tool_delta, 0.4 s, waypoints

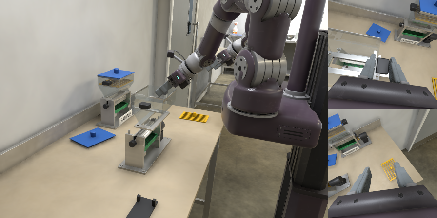R 255 263 1387, -58 68 46, 62 0 78, 60. L 8 313 1080, -67 70 23, 32 -1 95, 36. Base. Camera 570, 2 34 94, 100 -6 0

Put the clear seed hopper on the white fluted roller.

R501500501500500500500 L517499533501499502490 B500500500
